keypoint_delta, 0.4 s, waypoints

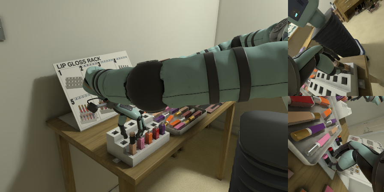R 92 423 1032, -28 93 24, -66 0 -75, 25, tips 13 21 104, 18 59 105, 4 58 105. L -40 364 578, 1 100 -1, -100 1 6, 22, tips 13 -20 104, 19 -55 106, 2 -56 105. Base. Camera 466, 0 37 93, 100 0 0

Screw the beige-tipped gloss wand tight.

R500500500503500504497500497t500500500i500500500m500500500 L500500500496501492505501507t500501500i499495500m501496501 B500500500
